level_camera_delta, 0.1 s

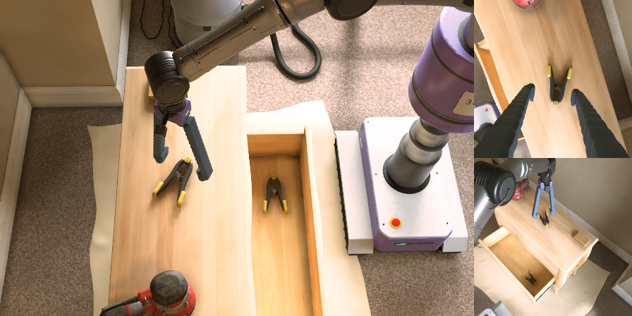R -128 1493 783, 2 100 0, -91 2 42, 110. Camera 2458, 1 88 47, 100 -2 0

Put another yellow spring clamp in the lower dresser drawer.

R488502501500500502500
